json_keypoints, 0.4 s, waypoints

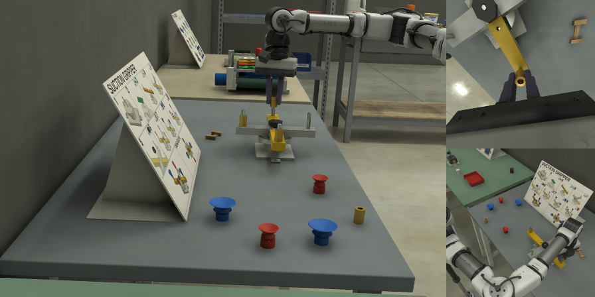R 739 -149 121, 0 0 -100, 100 9 0, 18. Base. Camera 352 1271 452, 34 -89 -31, -93 -36 3
{"arm": {"points": [738.9, -148.8, 240.8, 719.9, -150.5, 120.8, 757.7, -147.0, 120.7]}, "base": [0.0, 0.0, 0.000]}

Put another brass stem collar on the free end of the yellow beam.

{"arm": {"points": [738.4, -149.0, 215.0, 728.5, -149.7, 95.0, 748.4, -147.9, 95.1]}, "base": [0.2, 0.2, 0.000]}
